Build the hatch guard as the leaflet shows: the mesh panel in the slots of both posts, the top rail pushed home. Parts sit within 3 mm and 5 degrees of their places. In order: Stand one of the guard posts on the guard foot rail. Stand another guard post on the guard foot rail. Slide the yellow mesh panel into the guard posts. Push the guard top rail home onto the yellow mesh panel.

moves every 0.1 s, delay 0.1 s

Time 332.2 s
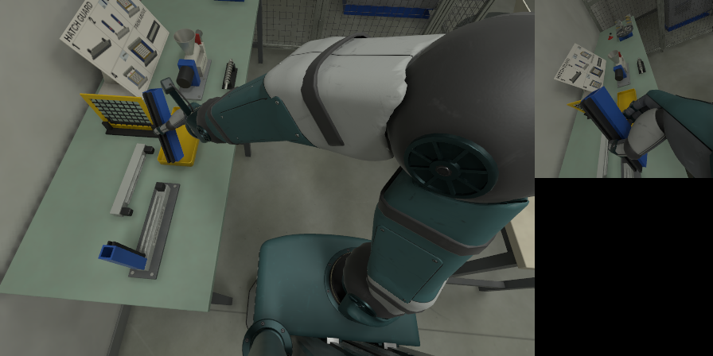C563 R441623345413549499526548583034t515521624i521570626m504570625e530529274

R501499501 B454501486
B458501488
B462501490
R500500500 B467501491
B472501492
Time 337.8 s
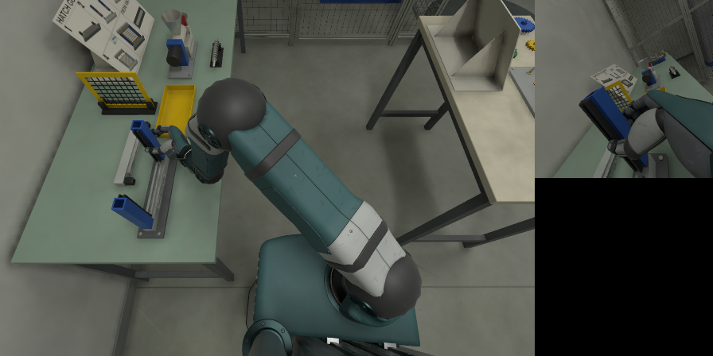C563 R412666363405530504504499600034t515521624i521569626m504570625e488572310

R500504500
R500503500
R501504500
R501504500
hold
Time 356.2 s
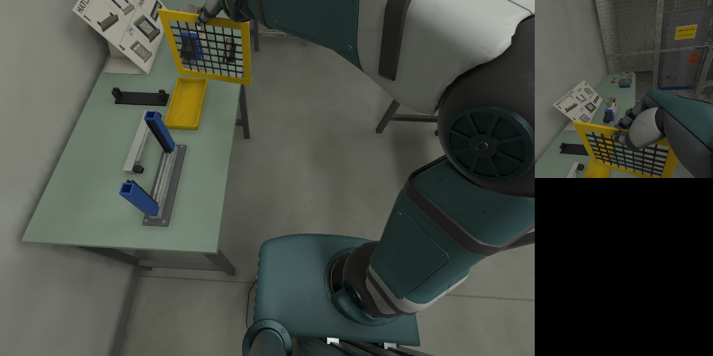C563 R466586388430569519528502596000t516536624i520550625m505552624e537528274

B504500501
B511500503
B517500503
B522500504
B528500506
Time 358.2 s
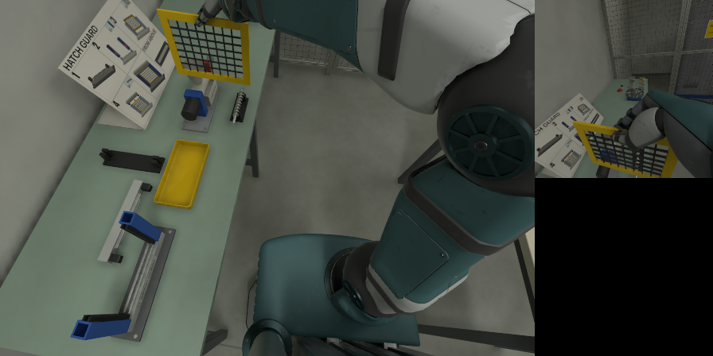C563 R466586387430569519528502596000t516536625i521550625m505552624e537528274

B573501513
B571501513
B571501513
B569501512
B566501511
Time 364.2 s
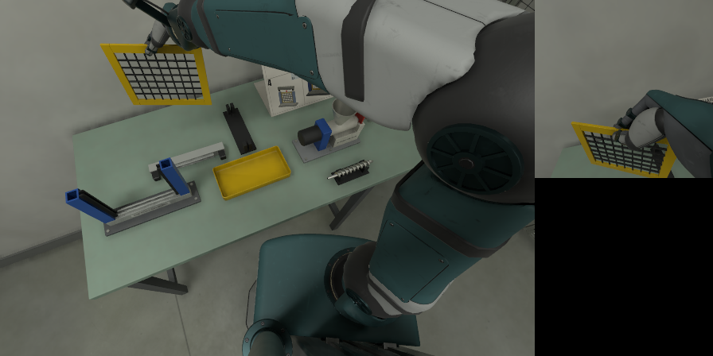C563 R439590368427569503507503600000t515537624i522550626m505553625e533529274

R463504459499490500500
R465503457499490501500
R466503456499490501500
R468504455499490500500
R471505455499490500500
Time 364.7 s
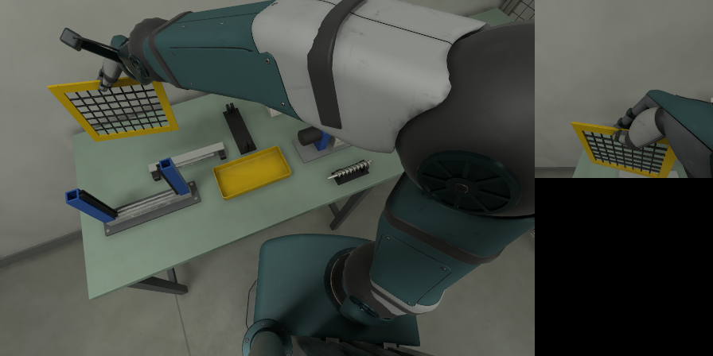C563 R420593346428568488488505599000t515537624i522550626m505553625e530529272

R475508457500491500500
R479511462500492500500
R486514474499495500500
R493515487499498501500
R498510495
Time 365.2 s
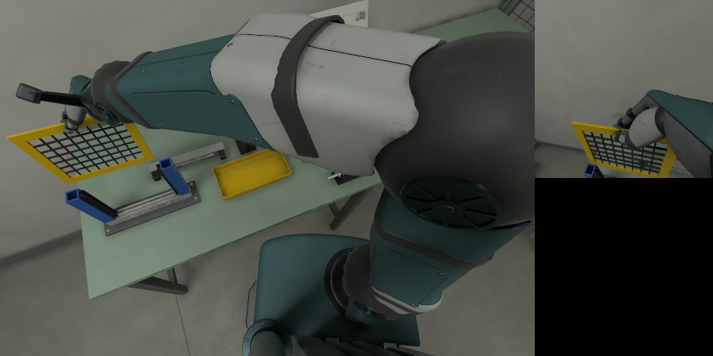C563 R409598326431568477474506596000t515537624i522550626m505553625e526530271

R500503498t505520492m500494497
R500500499
hold
hold
hold
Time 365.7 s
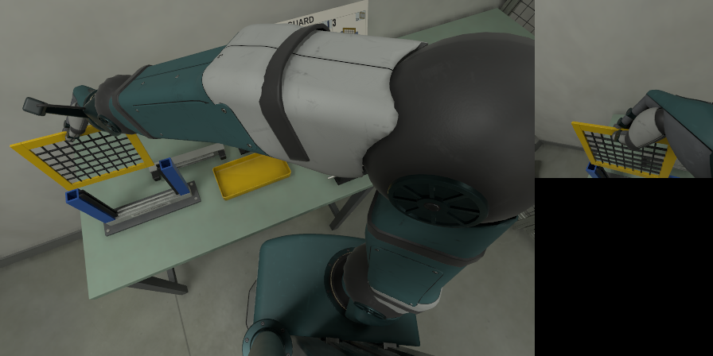C563 R408601325430568477473506596000t516537624i522551626m505553625e525530271

R501503500501499499500
R501507500
R501508501
R501506501
R501504500
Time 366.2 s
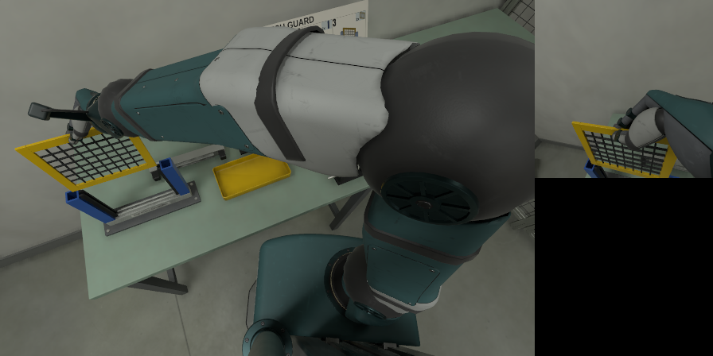C563 R408603325431569477473505596000t516537624i522551626m505553625e524530272

hold
hold
R500499500
hold
hold
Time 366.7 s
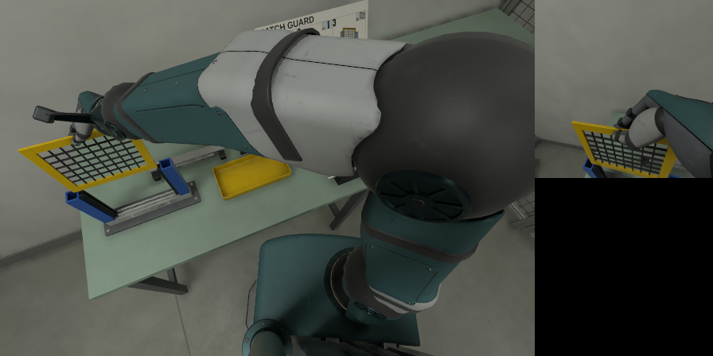C563 R408605325431569477473505596000t516537624i522551626m505553625e524530272

hold
hold
hold
R501500500501500500500
R501500499501499501500
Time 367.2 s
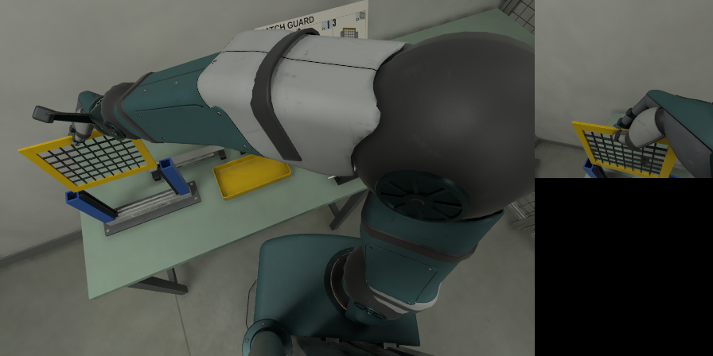C563 R408605325431569477473505596000t516537624i522551626m505553625e524530272

R501501499
R501503500
R502504500500500500500
R503503500501500500500
R504502500
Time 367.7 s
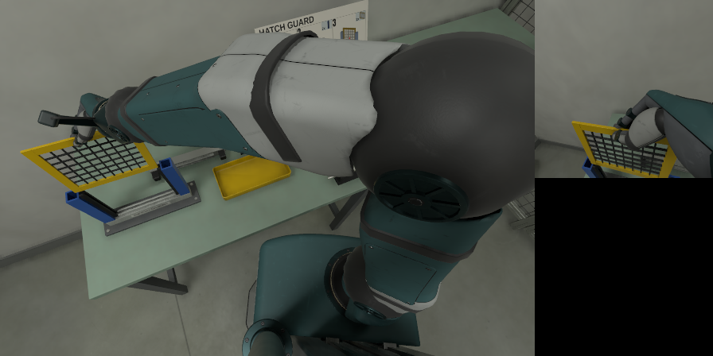C563 R408606325431568477472504596000t516537624i522551626m505553625e524530272

R503503500
R502504500
R501505500
R501504500
R501504500
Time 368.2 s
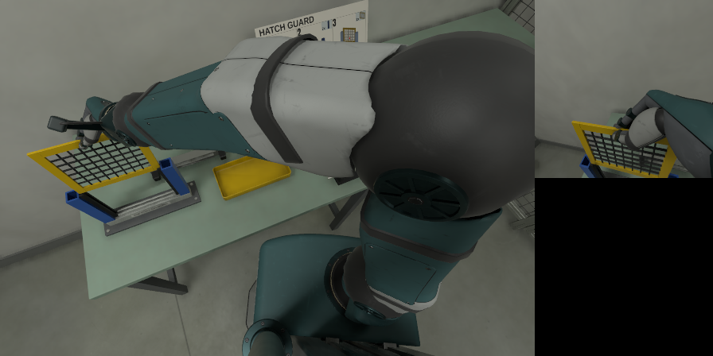C563 R409608325431569478472503596000t516537624i522551626m505553625e524531272

R501503500
hold
R500500500
hold
hold
hold
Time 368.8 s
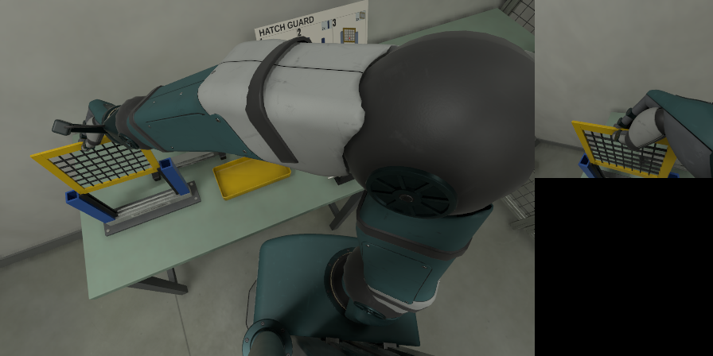C563 R409610325431569478472503596000t516537624i522551626m505553625e523531273

R499507498502498499500
R496515496503496497500
R495521496503496497500
R496525497502497498500
R498530498501498499500
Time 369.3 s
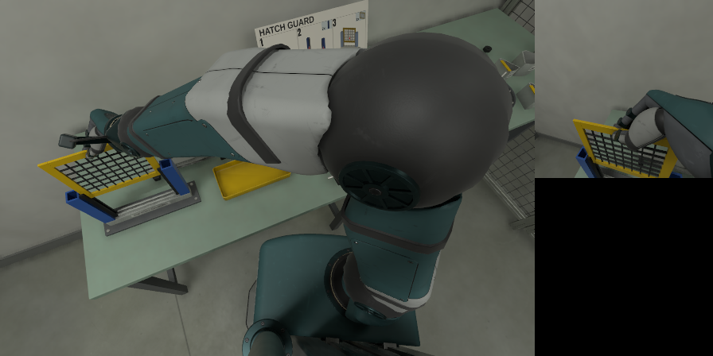C563 R408617324434572477468500595000t516537624i522551626m505553625e520532274

R500534499
R500536499
R500536499
R500535499
R501534499
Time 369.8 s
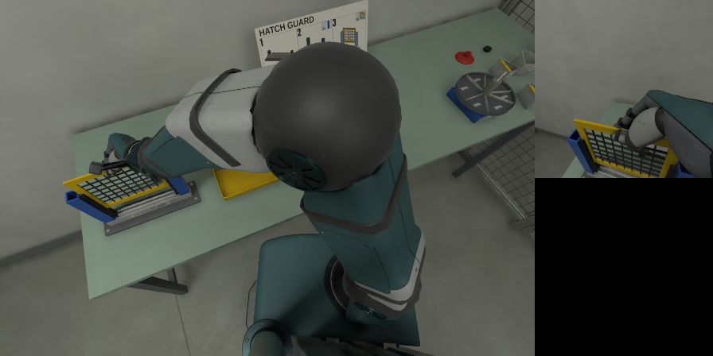C563 R407636323435572477467500594000t516537624i522551626m505553625e509537279

R501529500
R501522500
R501515500
R501510500
R501505500
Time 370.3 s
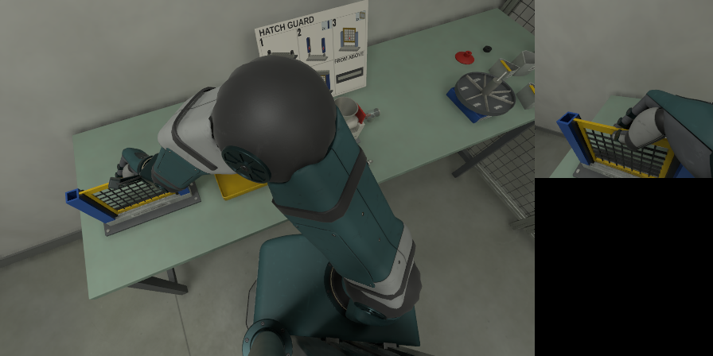C563 R408649323435572477467500594000t516537624i522551626m505553624e501543284

R501503500
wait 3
Rt501510497i499496499m500497499
Rt499500500i500501500m500499500
R500502500t500498500i500502501m500502500
R500499500t500496500i500504501m500504500
R500488500t500491500i500514500m500511500
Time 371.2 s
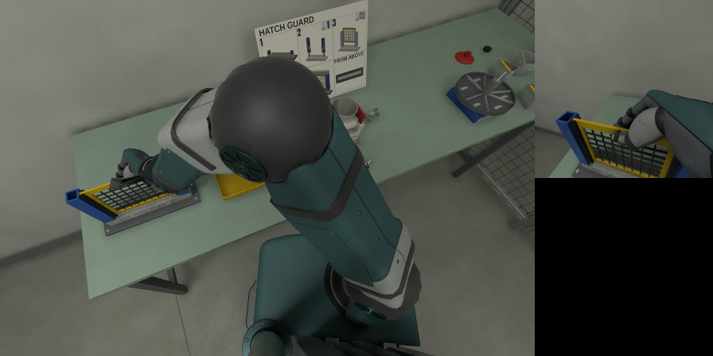C563 R407650324435572477467500594003t517535625i522552626m505553625e500544284

R500475501500500499500t499478499i499525499m500518500
R501464504500500498500t499483499i499521499m500520500
R504462510501500495500t499490500i499514499
R509477523501500489500i500504499
R513495535501500484500
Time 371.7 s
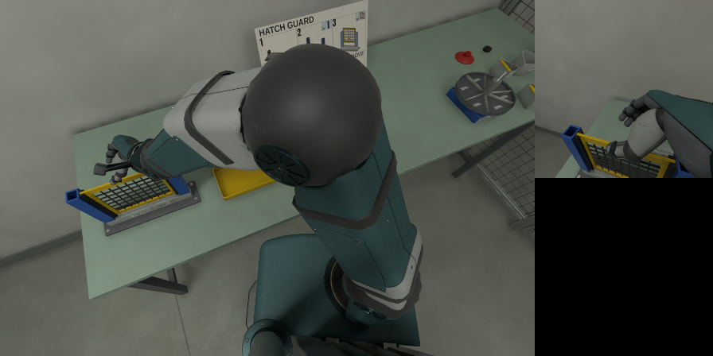C563 R408636326438575477467501594045t516516624i521577626m504576625e508538281

R516507542500499482500
R518512544499499482500
R520514544498498482500
R522518543497497482500
R523522542497497483500
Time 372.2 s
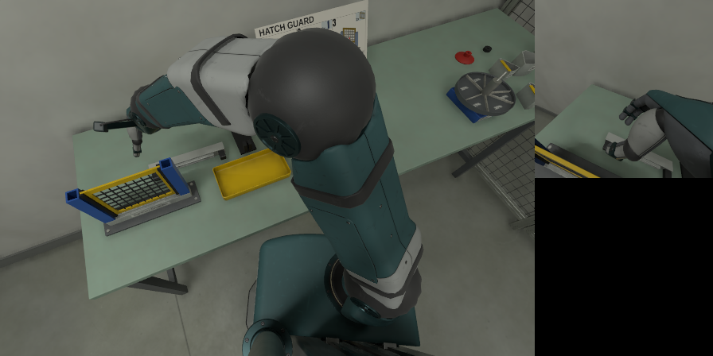C563 R418640346465590475467513593047t516516625i521578625m504578625e507541289

R524525540496497485500
R522531535495497487500
R519537530495497489500
R513544520497498493500
R507548511499499497500
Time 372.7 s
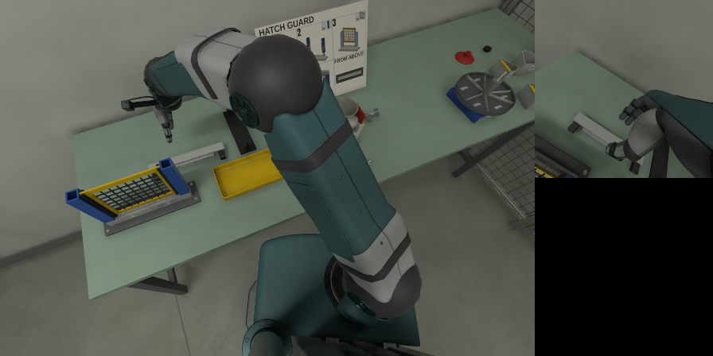C563 R430655365492593465467530589047t516516625i521578625m504578625e501554304

R503548504
R500543501
R500532501
R501521501
R502510500
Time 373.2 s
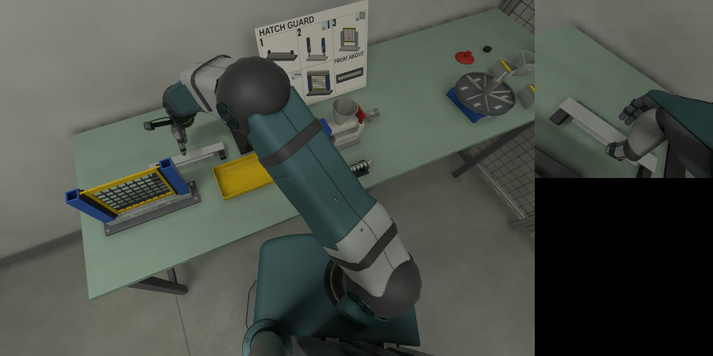C563 R432679368495593464467533589047t516516625i521578625m504578625e495566312

R502504500
hold
hold
hold
R499507498t500501500i500499501m500499501
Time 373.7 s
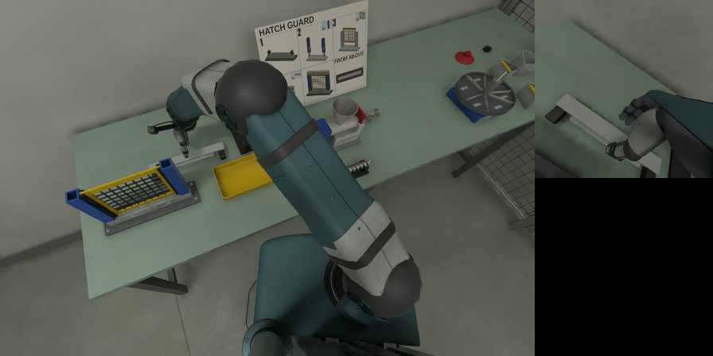C563 R432682368495593464467532589047t516516625i521578625m504578625e495568313

R499516496500499500500
R499520496i500499500
R500520498
R500516500
R500512500
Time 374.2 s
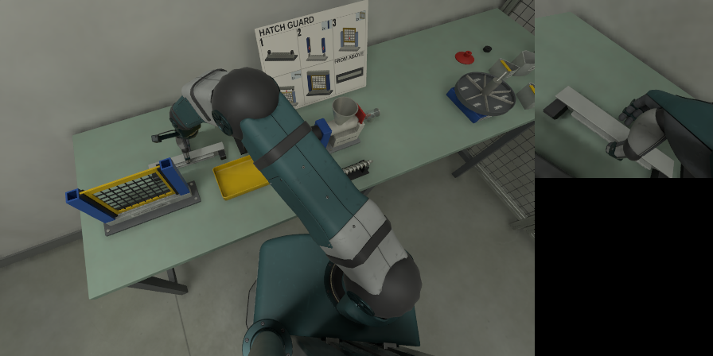C563 R432691367495593464466532588045t516517625i521576625m504577626e493572315

R500507500
hold
R501501500
hold
hold
hold
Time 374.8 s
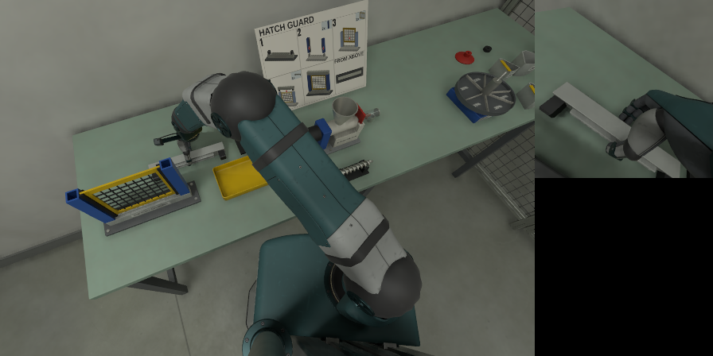C563 R432693367495593464466532589045t516517625i521577625m504577626e492574315

Rt499505500i500495500m500494500
hold
Rt500505500i500495500m500494500
Rt500505500i500495500
Rt500505500i500495500m500499499
Rt500500499i500495500
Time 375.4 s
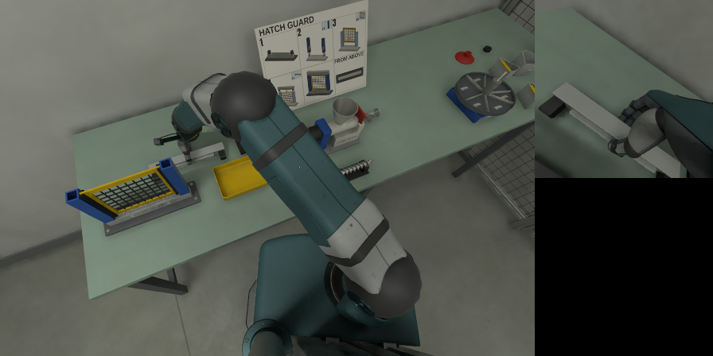C563 R432693367495593464466532589033t515522625i521570626m505571626e492574315

Rt500507499i500496499m500496499
hold
Rt500507499i500496499
Rt501508498i500495499m500496499
Rt501509498i499494499m500495499
Rt501510498i499493499
Rt501511498m500495499
Rt501512497i500492498m500494498
R500501500
Rt501514496i500491497
Rt501516496
hold
Rt501518495i499490497m500494498
hold
R500498499t502520495i499489497m500493498
R499487499
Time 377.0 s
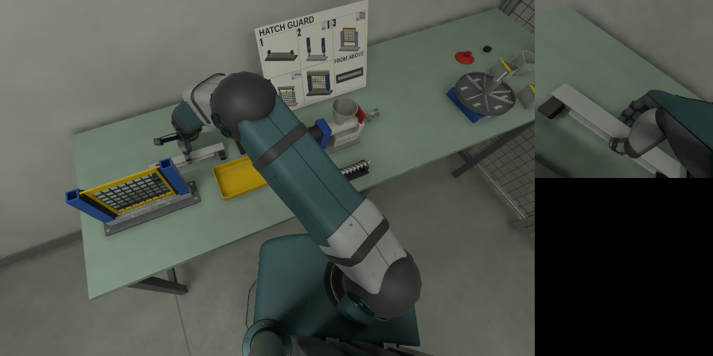C563 R432693367495593464466532589028t515525624i521567625m504568625e492574316

R495476499502499502500t502521494i500487496m500492497
R488471498506496505500t502521494i500486496m500491497
R481470497510493508500t502522493i500485496
R477470496512492510500t502523493m500490497
R477470493513493510500t502524492i499484495
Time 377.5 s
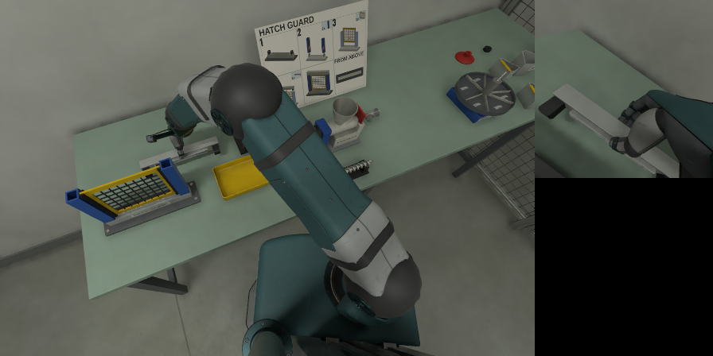C563 R427682366491596472460522589026t515526624i521567625m504568625e493567311

R479469491512493510500t502525492i499483495
R479468490513493510500t502527491i499483494m501490496
R480468489513493511500
R481467487513493511500t503529490i500482494m501489496
R483466486512493510500
